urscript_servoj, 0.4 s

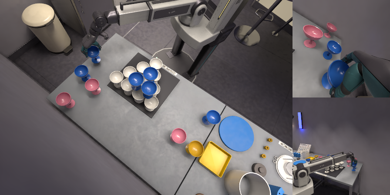R joints 9 95 167 7 -59 -12, 797 -80 131, 0 0 -100, 100 3 0, 81, tips 15 0 122, 24 97 121, 6 96 123, -8 29 72, -17 30 62. Torso joints 630. Base. Camera 859 621 981, -22 -27 -94, -85 52 5
servoj([0.1547, 1.6664, 0.167, 0.1300, -1.0354, -0.2139])
rq_move(32)
set_thumb([0.015, 0.000, 0.122])
set_index([0.024, 0.097, 0.121])
set_middle([0.006, 0.096, 0.123])
set_ring([-0.008, 0.029, 0.072])
set_little([-0.017, 0.030, 0.062])
set_torso([0.630])
set_base([0.000, 0.000, 0.0000])

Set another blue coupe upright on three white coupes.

servoj([0.0531, 1.7760, 0.123, 0.0626, -1.1309, -0.0897])
rq_move(73)
set_thumb([0.016, 0.013, 0.122])
set_index([0.024, 0.090, 0.123])
set_middle([0.006, 0.090, 0.123])
set_ring([-0.008, 0.028, 0.065])
set_little([-0.016, 0.030, 0.058])
